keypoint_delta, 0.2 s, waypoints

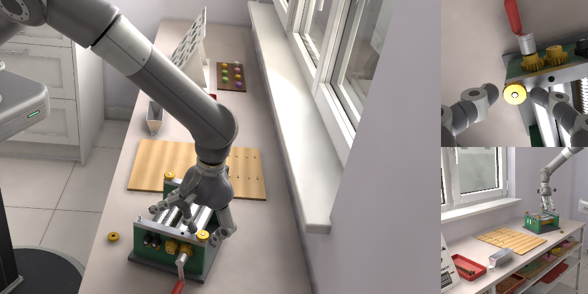R 35 710 742, 0 100 0, -81 0 59, 37, tips 0 -31 176, 30 124 157, 0 29 178, -30 125 157. Base. Camera 858, 6 54 84, 99 -10 0

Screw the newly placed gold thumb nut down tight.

R500500500493500505507500495t500504500i500500500m500495500r500500500 B500500500
